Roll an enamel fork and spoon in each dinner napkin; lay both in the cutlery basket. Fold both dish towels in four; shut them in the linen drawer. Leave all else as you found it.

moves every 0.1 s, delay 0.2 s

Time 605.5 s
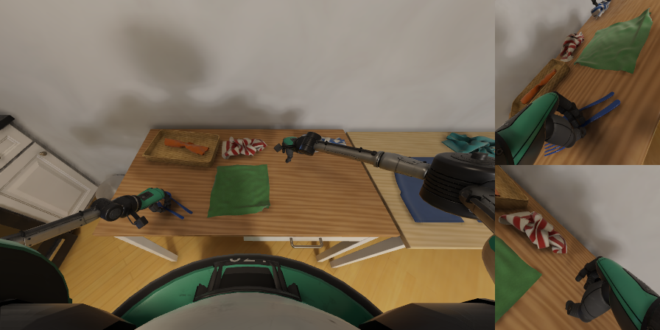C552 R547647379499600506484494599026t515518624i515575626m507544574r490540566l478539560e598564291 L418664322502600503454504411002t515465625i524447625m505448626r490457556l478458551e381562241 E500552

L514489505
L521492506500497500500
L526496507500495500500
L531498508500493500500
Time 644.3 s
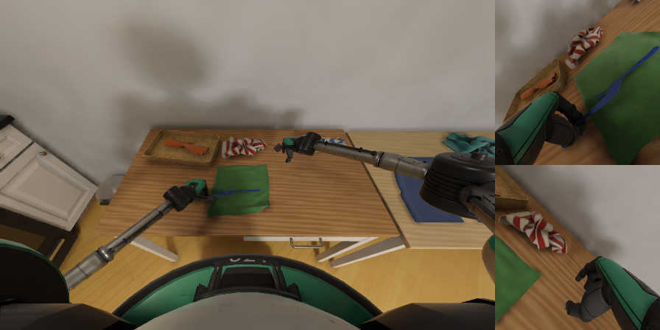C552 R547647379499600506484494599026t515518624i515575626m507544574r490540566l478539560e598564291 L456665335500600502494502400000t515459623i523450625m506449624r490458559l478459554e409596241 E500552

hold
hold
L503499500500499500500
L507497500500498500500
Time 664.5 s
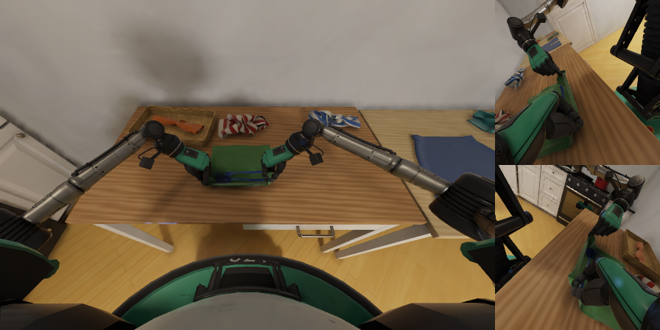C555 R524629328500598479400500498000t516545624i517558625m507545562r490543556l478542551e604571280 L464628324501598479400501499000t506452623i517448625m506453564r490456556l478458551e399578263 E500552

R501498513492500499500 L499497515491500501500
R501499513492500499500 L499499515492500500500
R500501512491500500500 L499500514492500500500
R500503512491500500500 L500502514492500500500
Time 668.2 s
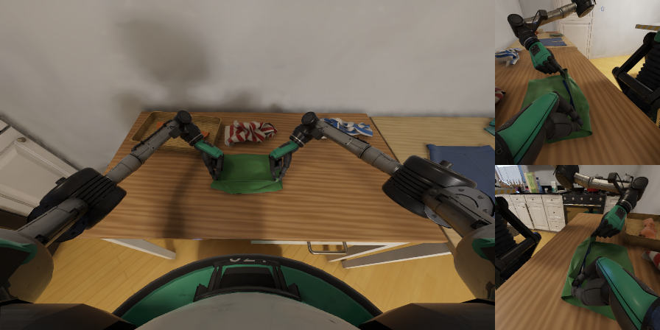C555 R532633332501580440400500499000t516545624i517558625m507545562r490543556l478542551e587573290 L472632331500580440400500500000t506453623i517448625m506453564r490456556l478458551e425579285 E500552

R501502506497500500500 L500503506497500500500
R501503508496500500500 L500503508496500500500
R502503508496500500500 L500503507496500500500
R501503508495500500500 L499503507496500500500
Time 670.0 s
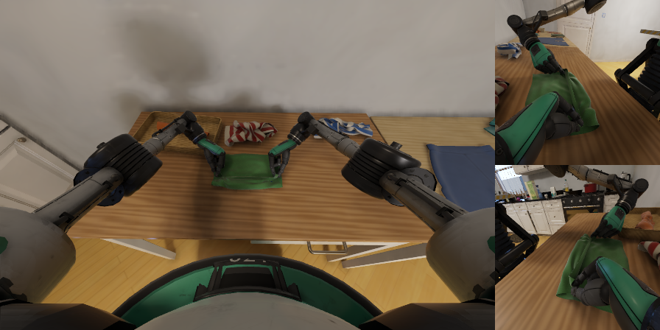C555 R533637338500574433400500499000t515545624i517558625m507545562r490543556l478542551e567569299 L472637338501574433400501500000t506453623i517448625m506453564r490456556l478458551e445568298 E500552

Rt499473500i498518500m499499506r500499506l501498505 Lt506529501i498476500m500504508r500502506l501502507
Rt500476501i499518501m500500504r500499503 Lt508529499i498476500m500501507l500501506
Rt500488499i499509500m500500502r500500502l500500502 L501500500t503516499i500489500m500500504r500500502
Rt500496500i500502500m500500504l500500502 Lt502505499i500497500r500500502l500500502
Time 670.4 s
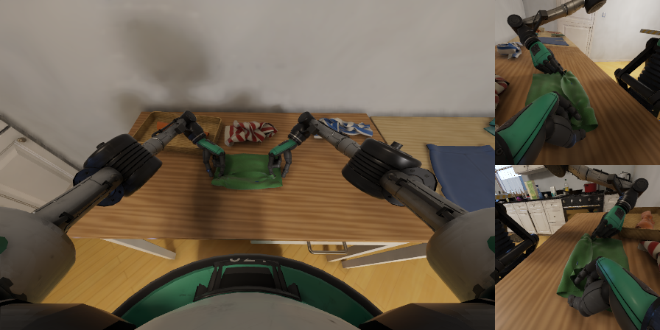C555 R533637338500574433400500499018t515525625i515572625m506544570r490541563l478540556e567569299 L472637338501574433400500500014t513473625i515430625m506457571r490459562l479461557e445568298 E500552

Rr500500502 Li500501500
Rr500500502 Li500501500r500500502
Rl500500502 Lr500500502
hold
Lr500501501
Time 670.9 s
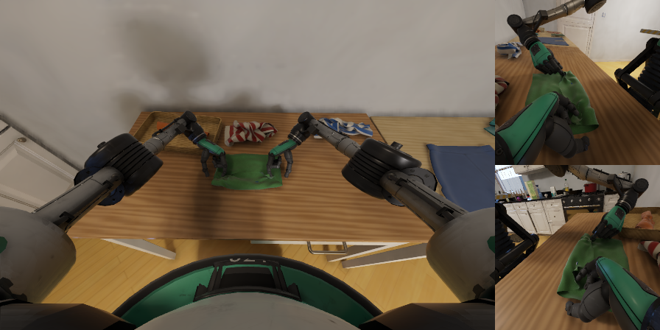C555 R533637338500574433400500499028t515517624i515577625m506544574r490540566l478539558e567569299 L472637338501574433400500500028t515483624i515423625m507457574r490459565l479461560e445568298 E500552

R500499501l501500500 L500499501
R500497502 L500497502
R500495504502500500500 L501494505502500500500e493502498
R499493505505500500500 L501492505505500500500e470516489
R500491505508500500500 L500491505508500500500e463518485
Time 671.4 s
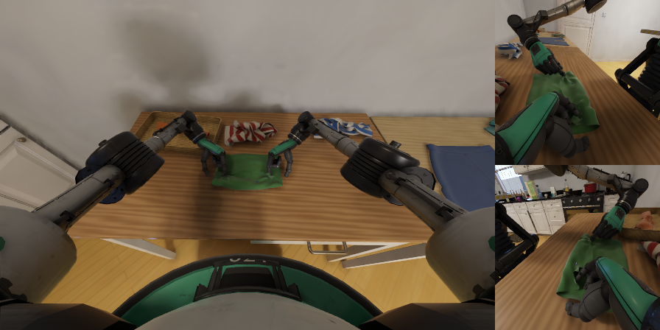C555 R533637338500574433400500499028t515517624i515577625m506544574r490540566l479539559e566569299 L472637338501574433400500499027t515483624i515424625m507457574r490460566l479461560e446567299 E500552

R500488506511500500500 L500489506511500500500e466514485
R500483509514500500500 L500484509515500500500e470509486
R501482510516500500500 L500482511516500500500e472505487
R501482511517501500500 L500482512517499499500
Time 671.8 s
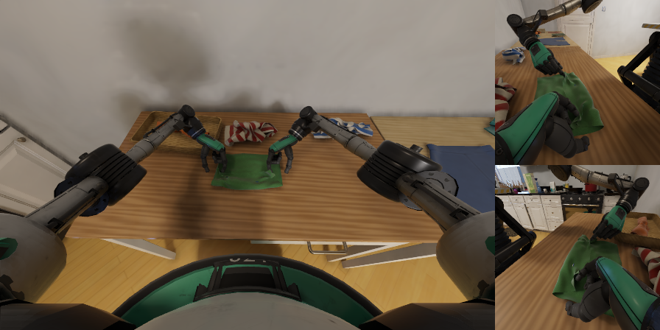C555 R533633341501581441400500499028t515517624i515577625m506544574r490540566l479539559e577569297 L472633341500581442400500500027t515483624i515424625m507457574r490460566l479461560e434573294 E500552

R500488508514501500500 L500488509513499499500
L500493505507500499500
hold
R500500501 L500500500500500500500
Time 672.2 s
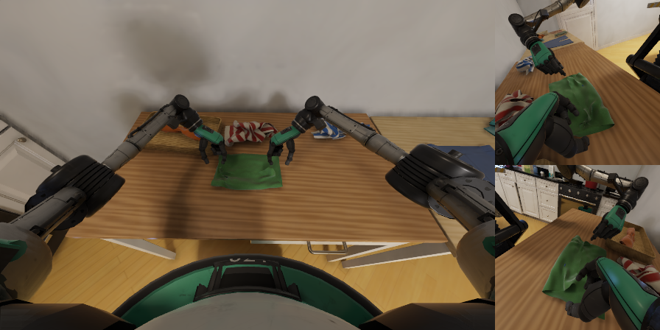C555 R533627346501592461400501500028t515517624i515577625m506544574r490540566l479539559e588568293 L472627346500592461400500499027t515483624i515424625m507457574r490460566l479461560e424574289 E500552

hold
R500499500
hold
hold
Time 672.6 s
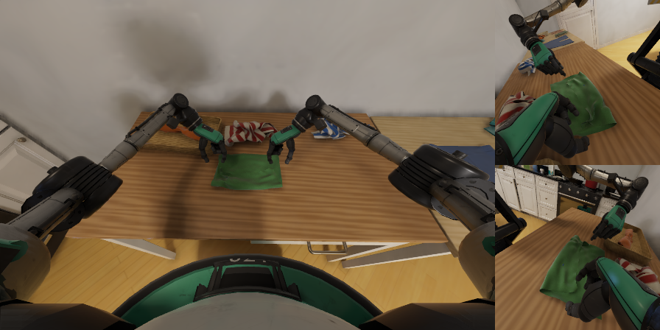C555 R533627346500593462400500500028t515517624i515577625m506544574r490540566l479539559e589568293 L472627347500593463400500499027t515483624i515424625m507457574r490460566l479461560e424575289 E500552

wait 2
R500498503503506499500 L501499502503494502500
R500497507506512497500 L503498504505488503500
R500496508507516496500 L504496506506484504500
R499496508507516496500 L505496506507484503500
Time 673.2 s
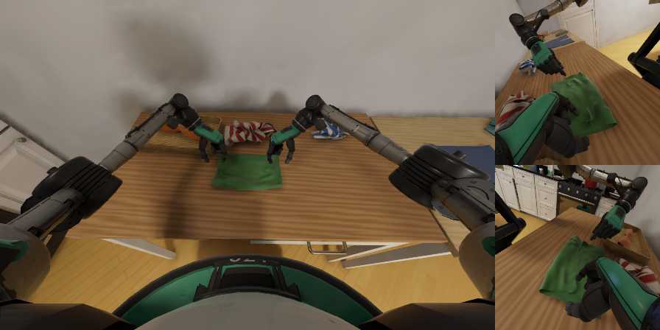C555 R533627347500593463400501502028t515517624i515577625m506544574r490540566l479539559e590568292 L472627347500593464400499497027t515483624i515424625m507457574r490460566l479461560e423575288 E500552

R499497508507516496500e517496491 L505497507507484503500
R499497508507516497500e516495492 L504498506507484504500
R499496508507516497500 L505497507507484504500
R499497507506516496500 L505496507507484504500
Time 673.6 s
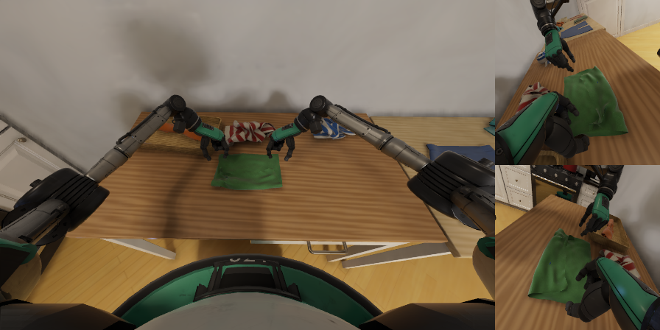C555 R533626351498596473403505525028t515517624i515577625m506544574r490540566l479539559e597567288 L474626350503596473403495474027t515483624i515424625m507457574r490460566l479461560e417577283 E500552

R499497507506516496500 L505496506507484503500
R499497508507516496500 L504497506507484503500
R498498509507515496500 L505498506507484503500
R498499509507515496500 L505500506507484504500
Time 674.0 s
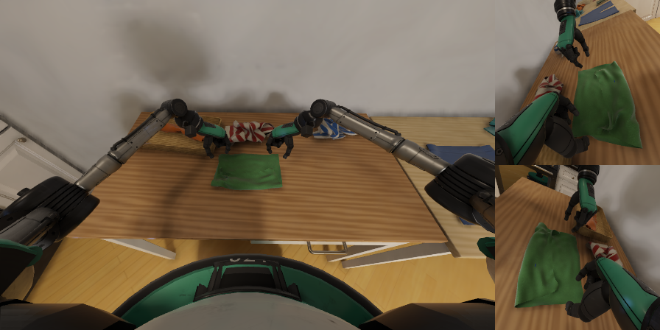C555 R532625354498598482412507547028t515517624i515577625m506544574r490540566l479539559e602566285 L476624353502598483412494452027t515483624i515424625m507457574r490460566l479461560e413578279 E500552

R498502508506516498500 L505502506506484503500
R499505507505516499500 L504504507505484501500
R499508507504516499500 L504506507504484500500
R498508508504516499500 L503508506504484501500
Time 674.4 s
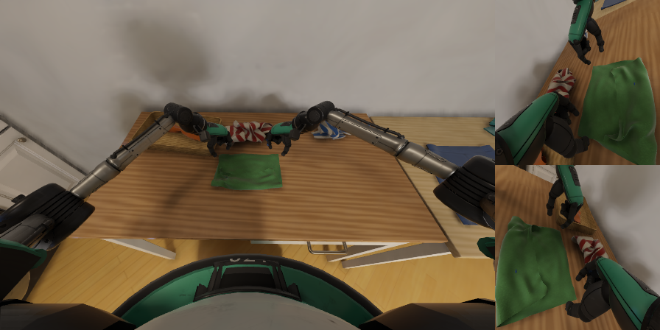C555 R531625358500600491425506566028t515517624i515577625m506544574r490540566l479539559e604565284 L478624356500600492426495433027t515483624i515424625m507457574r490460566l479461560e411580276 E500552

R498509508505516499500 L503510506504484501500
R499507507505515499500 L503509506504485501500
R499504504503510500500 L502506503503491500500
hold
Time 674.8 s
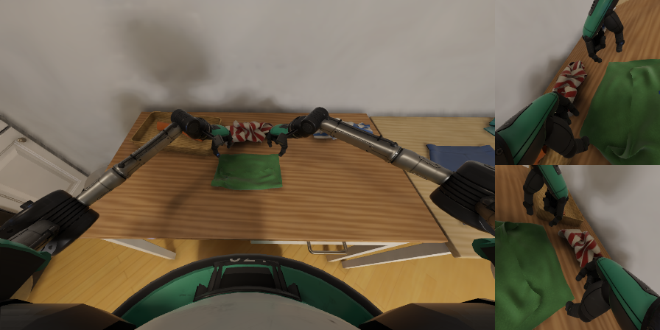C555 R531628362500600497442502581028t515517624i515577625m506544574r490540566l479539559e603568283 L479628359501600498443499418027t515483624i515424625m507457574r490460566l479461560e413583274 E500552

hold
hold
R501505500500505500500 L500504500500498501500
R502509500500509500500e498503500 L499508501500496501500
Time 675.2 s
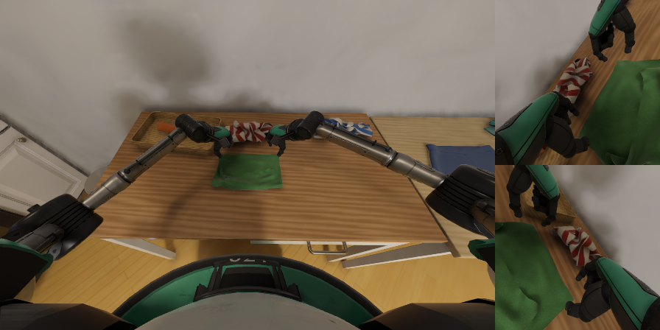C555 R530629363500600500449500586028t515517624i515577625m506544574r490540566l479539559e603569283 L480629360501600500450501413027t515483624i515424625m507457574r490460566l479461560e414585273 E500552

R502510500500511500500 L499510501500495500500
R503509501500511499500 L499509501500495500500
R503509500500512499500 L499509501500495500500
R502508501500511500500 L499509501500495500500
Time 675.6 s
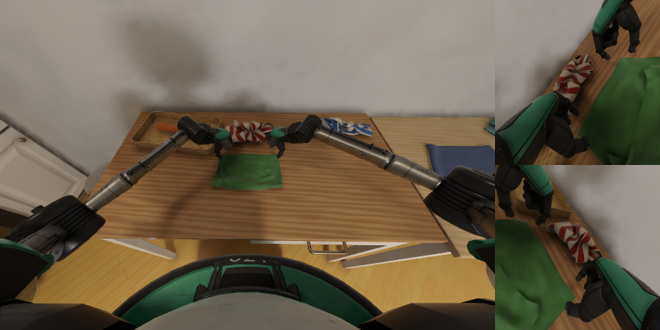C555 R531632363499600500458500591028t515517624i515577625m506544574r490540566l479539559e602570282 L479632361500600500454500411027t515483624i515424625m507457574r490460566l479461560e415586273 E500552

R501505501500507500500 L499506501
hold
R500500500
hold
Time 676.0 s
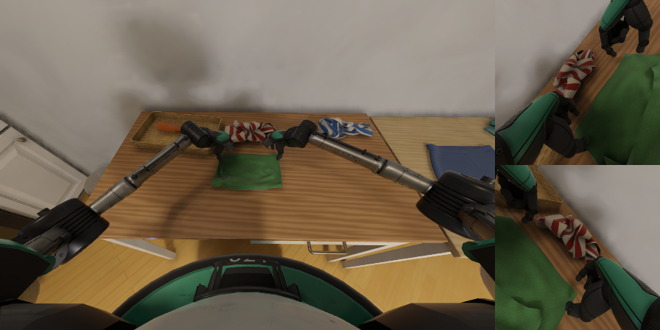C555 R532635363500600500472500596028t515517624i515577625m506544574r490540566l479539559e600573282 L479635361500600500460500408027t515483624i515424625m507457574r490460566l479461560e416587272 E500552

R500500499
R500502499 L500501500
R500504499 L500503500
R499505500 L500505500
R499505500 L500505500
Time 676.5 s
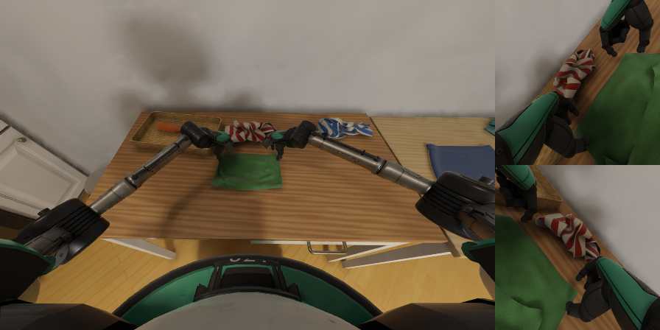C555 R532636363500600500472500596028t515517624i515577625m506544574r490540566l479539559e600573282 L479635361500600500460501409027t515483624i515424625m507457574r490460566l479461560e416587272 E500552

R500505499 L500505501
R500506499 L500504501
R500506500 L501504500
R499505500 L501504500
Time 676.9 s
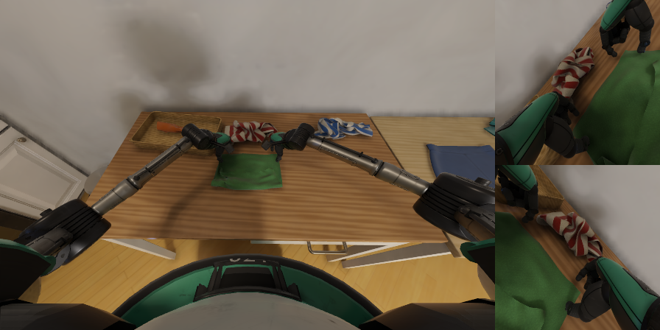C555 R532638363500600500472500596028t515517624i515577625m506544574r490540566l479539559e599574282 L479638361500600500460500409027t515483624i515424625m507457574r490460566l479461560e417587272 E500552

R500503500 L500503500
Lt500500501
hold
Rt501501500
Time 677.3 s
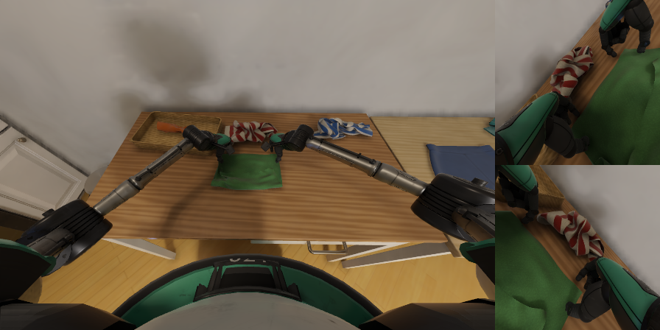C555 R532639363500600500472500596029t515517624i515577625m506544574r490540566l479539559e599574282 L479639362500600500460500409027t515483624i515424625m507457574r490460566l479461560e418588272 E500552

Rt501502500
hold
Rt501504500i500497500 L500501500499500500500t500496500i500503500
Rt501505500i500495500 L500501501498500501500t500494500i500505500
R500503499 L501501501497500501500i500505500
Rt500505500i500495500 L501501501498500501500t500494500i500505500
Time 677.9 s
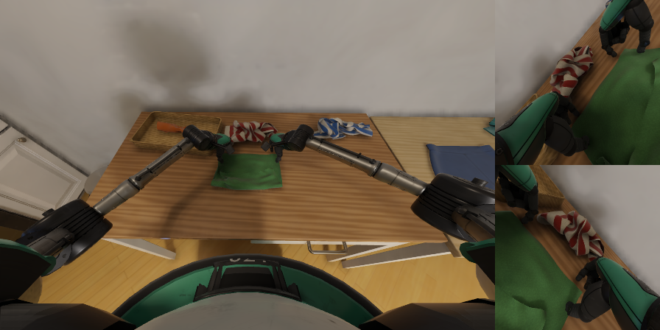C555 R532639363500600500472500596028t515517624i515576625m506544574r490540566l479539559e599574282 L479639362500600500460500409025t515481625i515425625m507457574r490460566l479461560e418588272 E500552

Rt500505500i500496500 Lt500495500i500505500
Ri500495500 Lt500495500i500505500
Rt501505500i500495500 Lt500494500i500506500
Rt501505500i500495500 Lt500494500i500506500
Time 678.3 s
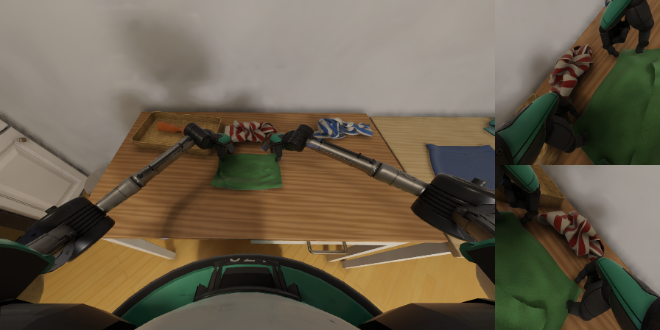C555 R532639363500600500472500596022t515520625i515571625m506544574r490540566l479539559e599574282 L479639362499600498460497409016t515474625i515429626m507457574r490460566l479461560e418587274 E500552

Rt501506500i500495500 Lt500495500i501507500
Rt500506500i500495500 Lt500495500i501507500
Rt500506500i500495500 Lt500495500i501507500
Rt500506500i500494500 Lt500494499i501508499
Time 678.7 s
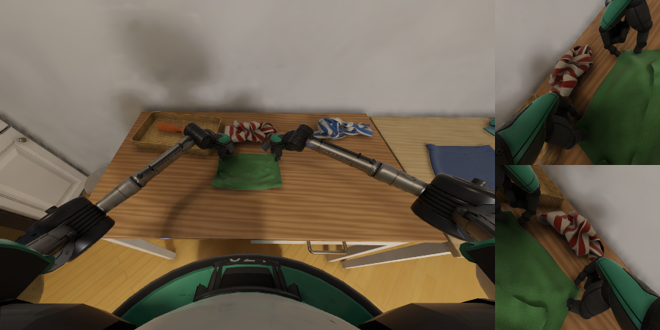C555 R532639363500600500472500596016t515524625i515566626m506544574r490540566l479539559e599574282 L479639362499600498460498409007t515468625i515435626m507457574r490460566l479461560e418587274 E500552

Rt500507500i500494500 Lt500494499i501508499
Rt500507500i500494500 Lt500495500i501507500
Rt500507499i501494500 Li500506500
Rt501508499i501494500 Lt500496500i501507499
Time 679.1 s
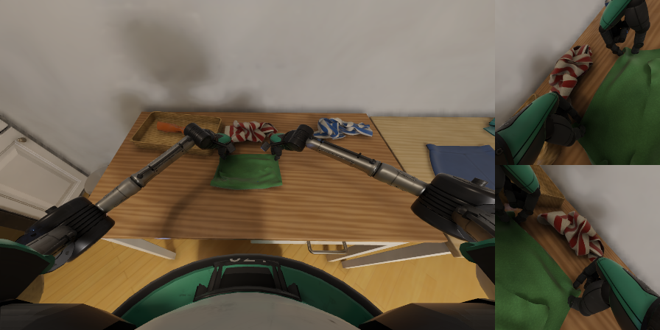C555 R531639363500600500472500596008t515529625i516559626m506544574r490540566l479539559e599574282 L479639362499600498460497409000t515462624i516442626m507457574r490460566l479461560e418587274 E500552

Rt501508499i501493499 Lt499494500i501508498
Ri501493499
Rt500505500i501493498 Li501506498
Rt500504499 Lt501490496i502511496m500500499r500500499l500500499
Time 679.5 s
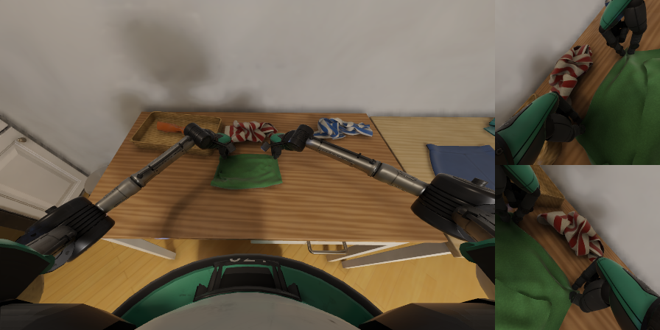C555 R532639363500600500472500596000t515536625i516553626m506544574r490540566l479539559e599575282 L479639362499600498460497409000t515460626i516445626m507457574r490460566l479461560e418587273 E500552

Rt501511496i502487495m500500498r500500498l500500498 Lt502482494i504519493m500500497r500500497l501500497
Rt502518493i504481492m500500497r500500497 Lt502478491i504524490
R501502499t502519493i504480492m500500497l501500497 L500500500m500500497r500500497
R501501499t501519493m500500497r500500497 Li495519491m500500497r500500497l501500497
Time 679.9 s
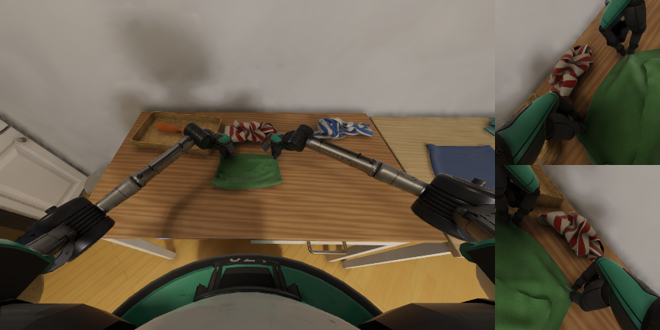C555 R532639363500600500472500596000t516537625i517552626m506544573r490540565l479539558e599575282 L479639362499600498460497409000t517459626i524447626m507457572r490460564l479461558e418587274 E500552

R500500500m500500497r500500497l501500498 L499498501t504479492i500521490m500500497
R500497500m500500497r500500497l500500498 L499496501m500500497r500500497
R500494499m500500497r500500497l500500498 L499492500i504522491m500500497r500500497l500500498
R500491499m500500497r500500497l500500498 L500491499m500500497
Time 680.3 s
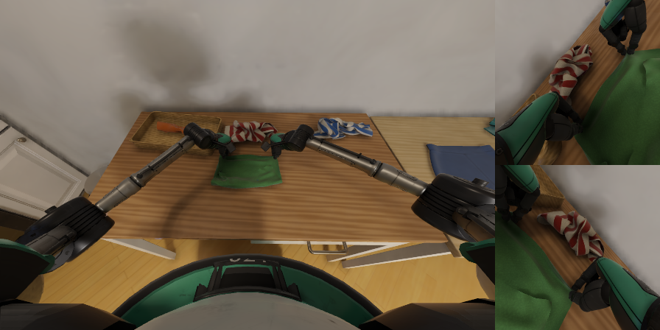C555 R532639363500600500472500596000t516537625i517551625m506544569r490540562l479539556e599574282 L479639361499600497460497409000t511457625i517447626m507457568r491460561l480461555e418587273 E500552

R500491499m500500497l500501498 L500490499m500500497r499499498l500499498
R500491499m500500497r500501497l500501498 L500491499r499499498
R500491498 L500491498m500499498l500499499e496495503
R500493499m500501498l500501499 L500494498r500499499l500499499
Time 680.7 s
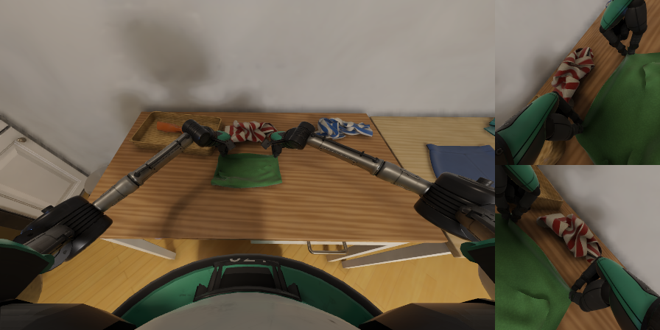C555 R532636363500600500472500596000t516537625i517551625m506544565r491540559l479540553e600574282 L479635361499600497460497409000t511458625i516447626m507457565r490460558l479460552e418587273 E500552

Rr499501499l500501499 Lm500499499
Lm500499499r500499499l500499499
Rr499501499l500501499 Lr500499499
Rr500502499
L500499500r500498499
hold
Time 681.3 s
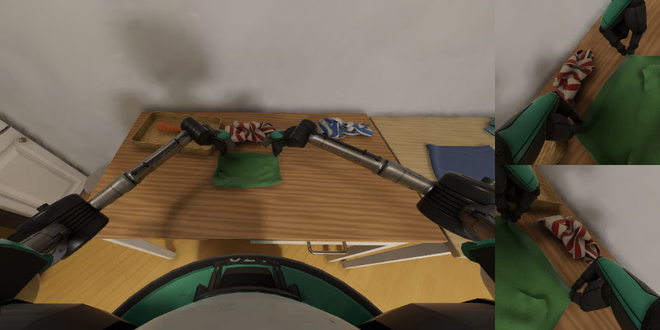C555 R532634362500600500472500596000t516537625i517551625m506545563r490543556l478542551e600573282 L479633361499600497460497409000t511458625i516447626m507455563r490458556l478459551e416586274 E500552

R500496497501499500500 L499495497501500500500
R501490492502497500500 L498490493503500500500
R502485488502496500500 L498485489504500499500
R501483486502495500500 L498483486504500499500
R501482485502496500500 L498484484504500499500
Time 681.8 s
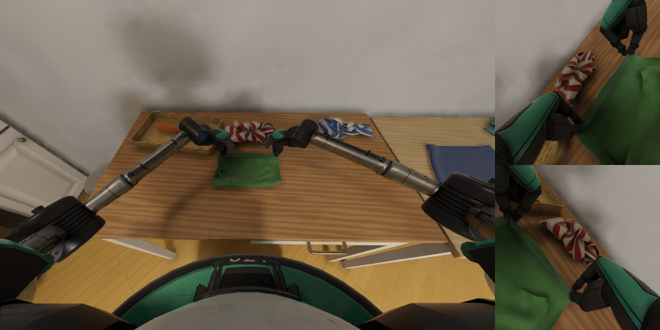C555 R532631360500600502469499595000t516537625i517551625m506545563r490543556l478542551e602572280 L479631359499600500460500409000t511458625i516448626m507455563r490457556l478459551e415585273 E500552

R501483483503498500500 L498485482504500500500
R501484480503500500500 L499485480503500500500
R501485479503500500500e514492490 L499485479503500500500
R501487478503500499500 L499488478503500500500
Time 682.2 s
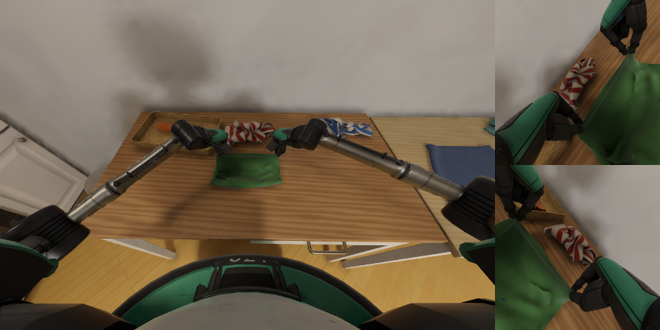C555 R532624354500600506465495594000t516537625i517550625m506545563r490543556l478542551e607570277 L479624352500600506460506409000t511458625i516448626m507455563r490457556l478459551e410585268 E500552

R500490478503500499500 L499490478503500500500
R500492478502500500500 L499493478502500500500
R501494478502500500500 L499495478502500500500
R502495478502500500500 L500495478502500501500
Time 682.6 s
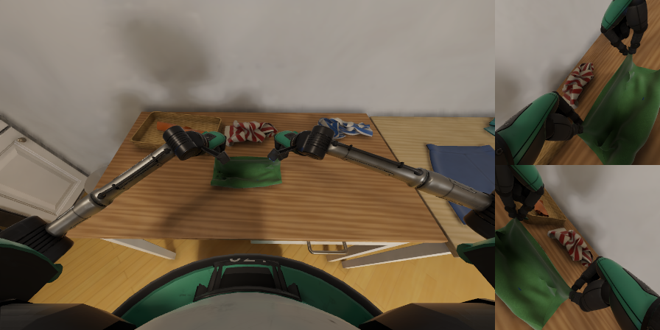C555 R532619345500599510465490593000t516537625i517550625m506545563r490543556l478542551e613568273 L478619344501599511460510409000t511458625i516448626m507455563r490457556l478459551e405585262 E500552

R501497477502500500500 L499496477502500501500
R501499477502500500500 L499498477502500500500
R500502477 L499500478t506478492
R500503478501500499500 L499502478501500500500
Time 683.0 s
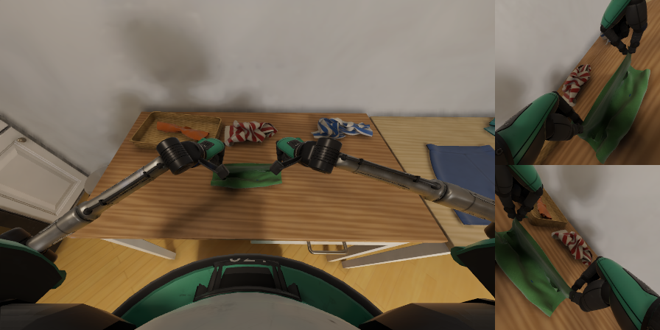C555 R532617336499599514466487593000t516537625i517550625m506545563r490543556l478542551e616566268 L478617335500599514460513409000t511459625i516448626m507455563r490457556l478459551e401584256 E500552

R501505478501500499500 L500505478501500500500
R500507477502500500500 L500507478501500501500
R500508476 L499508478502500501500
R499510477502500500500 L499510478
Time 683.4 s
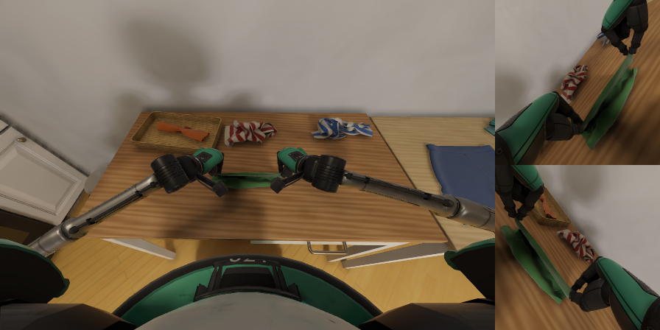C555 R532618327500599516465485593000t516537625i517550625m506545563r490543556l478542551e619566263 L479618325501599516460515410000t511459625i516448626m507455563r490457556l478459551e397583250 E500552

R499512478 L499513478502500500500
R500514480502500499500e503501491 L499515480502500500500
R501514481502500499500 L500515481502500500500
R501514484502500500500 L500514484502500500500
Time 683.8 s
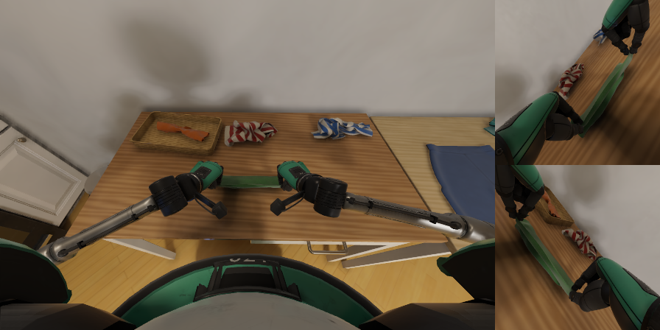C555 R532623318500598518466483592000t516537625i517550625m506545563r490543556l478542551e621567258 L478623317500598519460518410000t511459625i516448626m507455563r490457556l478459551e395583243 E500552

R501514487 L500513488
R501513490 L500512491
R500512492 L500512493e498499497
R500511494 L500511494
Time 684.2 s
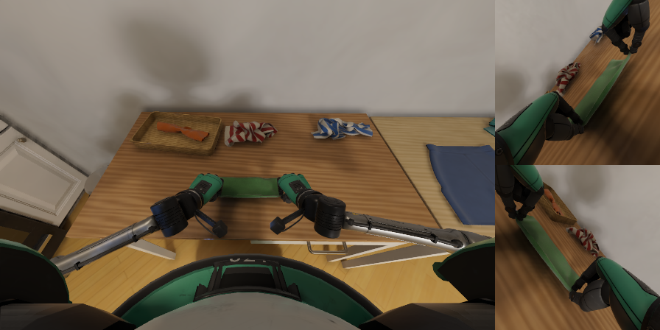C555 R532628312500598521466480592000t516537625i517550625m506545563r490543556l478542551e621568255 L479629311500598521460520411000t512459626i516448626m507455563r490457556l478459551e394582237 E500552

R500511494 L499511495
R500508496 L499508496
L500504498
hold
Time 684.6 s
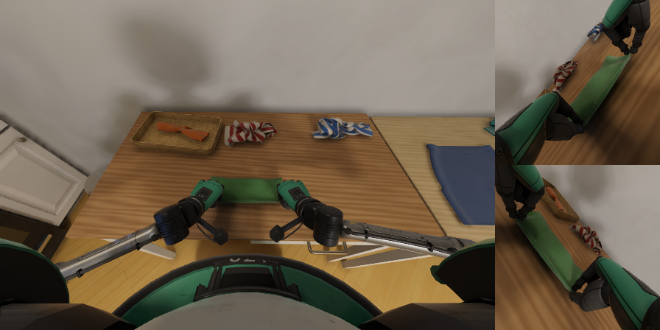C555 R532633309500598520466481592000t516537625i517550625m506545563r490543556l478542551e621570253 L479633308500598521460519410000t512460626i516448626m507455563r490457556l478459551e394582235 E500552

R501500500
hold
hold
hold
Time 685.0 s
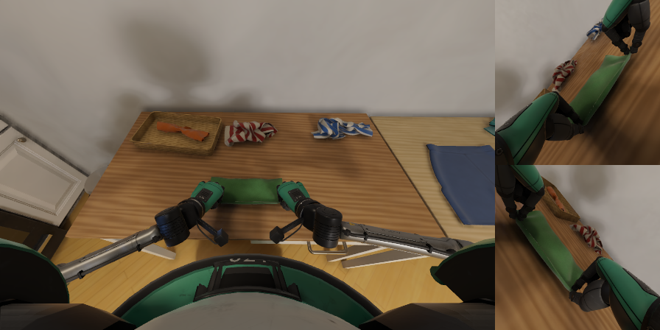C555 R532633309500598520466481592000t516537625i517550625m506545563r490543556l478542551e621570252 L479634308500598521460519410000t512459626i517448626m507455563r490457556l478459551e394582235 E500552

hold
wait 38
R500502498503500500500 L499502498503500500500
R500505495506500500500 L499505496506500500500
R501506493507500499500 L500507493507500500500
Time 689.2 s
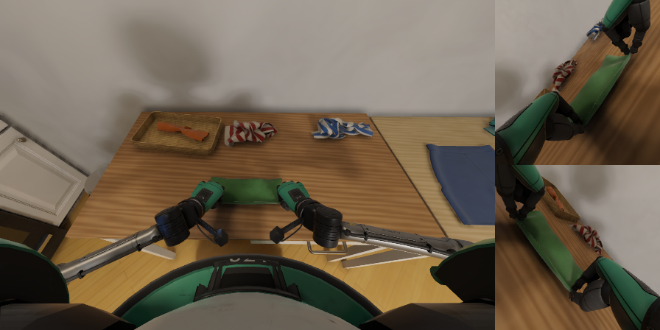C555 R532633309500598521466480592000t516537625i517550625m506545563r490543556l478542551e621570252 L479634308500598521460520411000t512459626i517448626m507455563r490457556l478459551e394582235 E500552

R501506493507500499500 L500506493507500500500
R500506494508500500500 L500506493507500500500
R500506494508500500500 L500506494508500500500
R500506494507500500500 L500506494508500500500
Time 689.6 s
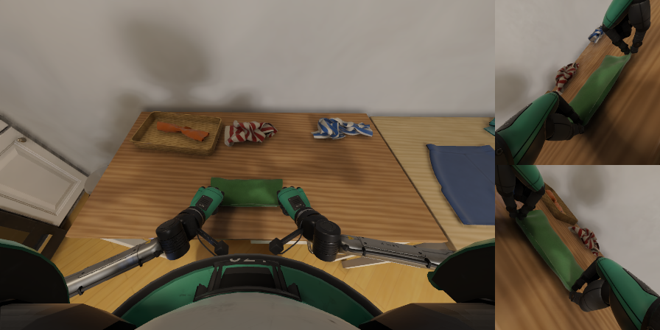C555 R532636307500595530465472589000t516537625i517550625m506545563r490543556l478542551e621572250 L479636306500595531460528413000t512459626i517448626m507455563r490457556l478459551e394583230 E500552

R500505494507500500500 L500506494507500500500
R500503496 L500504495
hold
Lt504480493i503518493
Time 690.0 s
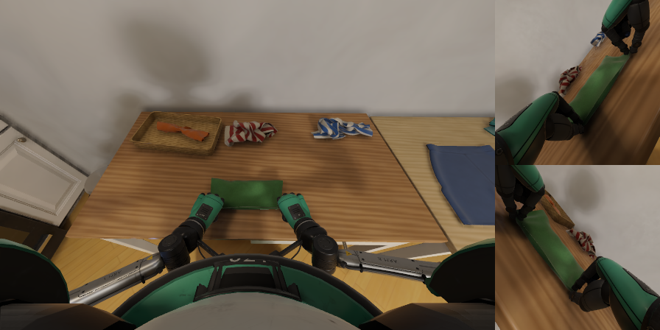C555 R532638305500592540466462586000t516537625i517550625m506545563r490543556l478542551e620574247 L479638304500591540460537416000t512460626i517448626m507455563r490457556l478459551e395583225 E500552

L499501500500500500500t504482494i503516494
Rt501518494i503483493 Lt504480493i503518493
Rt501519493i503481492 Lt504478492i502519491
Lt504477492i501520491
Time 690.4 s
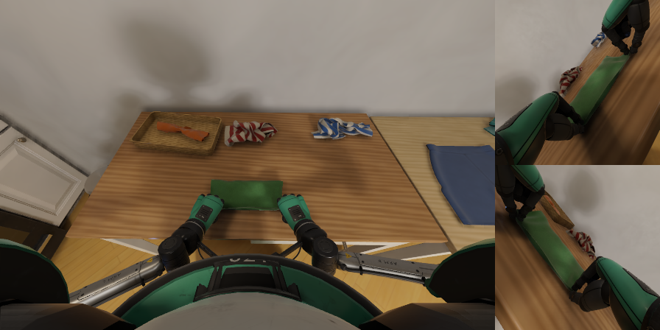C555 R532638304500592540466462586000t516537625i517550625m506545563r490543556l478542551e620574246 L479638304500591541460537417000t513459626i519449626m507455563r490457556l478459551e395583224 E500552

Rt501520493 Li503521491
L500500501
hold
Lt506479493i503520492
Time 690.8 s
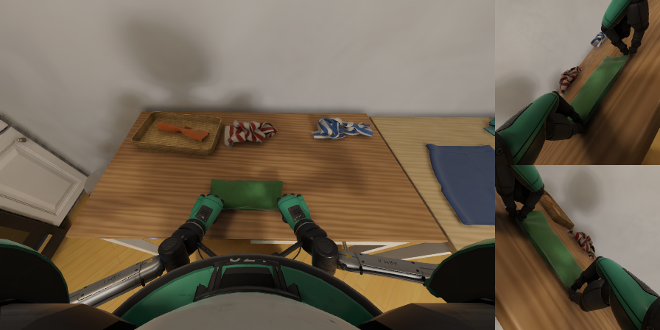C555 R532638304500592540466462586000t516537625i519550625m506545563r490543556l478542551e620574246 L479638304500591541460537416000t511459625i518448626m507455563r490457556l478459551e395583224 E500552

Lt506477492i503521491
Ri502481491
hold
hold
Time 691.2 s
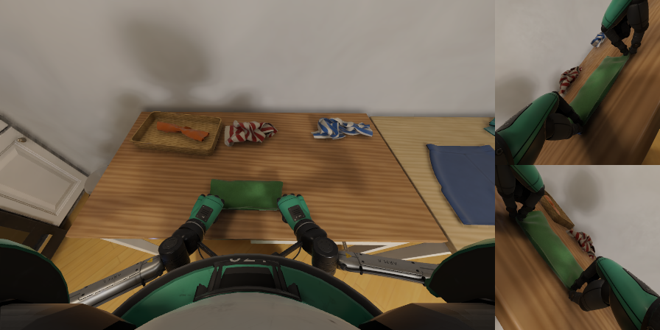C555 R532638304500592540466462586000t516537625i519550625m506545563r490543556l478542551e620574246 L479638304500591541460537416000t509459625i517449626m507455562r490457556l478459551e395583224 E500552

hold
hold
hold
hold
